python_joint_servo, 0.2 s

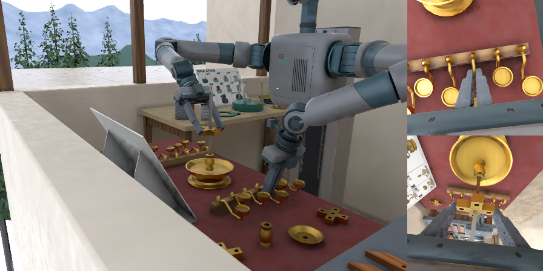R joints 96 40 -105 116 -75 35 -23, 536 3 196, 1 70 -71, -100 1 0, 80. L joints 97 57 -123 119 -89 47 -33, 494 241 42, 0 -33 -94, -100 1 0, 6. Torso joints 651. Base. Camera 1184 852 463, -57 -78 -26, -81 59 1
right.servo_j([1.675, 0.695, -1.832, 2.030, -1.305, 0.616, -0.400])
right.gripper.move(0.080)
left.servo_j([1.690, 0.990, -2.149, 2.081, -1.562, 0.823, -0.575])
left.gripper.move(0.006)
torso.move(0.651)
base.move(0.000, 0.000, 0.000)

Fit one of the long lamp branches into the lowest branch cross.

right.servo_j([1.601, 0.682, -1.870, 2.009, -1.381, 0.563, -0.410])
right.gripper.move(0.070)
left.servo_j([1.690, 0.992, -2.148, 2.082, -1.559, 0.822, -0.579])
left.gripper.move(0.000)
